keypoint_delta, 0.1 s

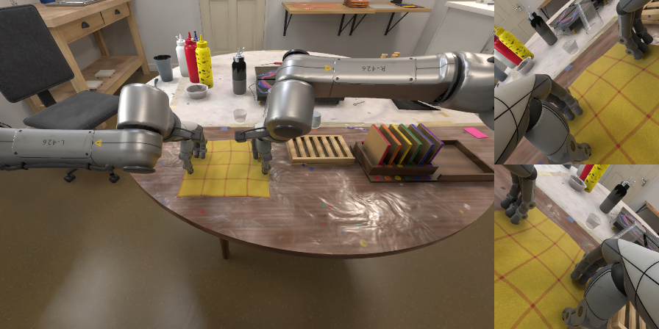R 38 393 445, 0 100 0, -17 0 98, 45, tips 14 20 134, 25 81 135, 6 82 136, -11 82 132. L -137 394 448, 0 100 0, -20 0 -98, 45, tips 14 -20 134, 25 -81 136, 6 -82 135, -11 -82 131. Base. Head 5 42. Camera 410, 0 67 74, 100 0 0

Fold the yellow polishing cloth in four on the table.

R500503500499500504500500495t500500500i501499500m500500500r500501500 L500503500500500496502500505t500500500i500501500r500500500 B500500500 E500500
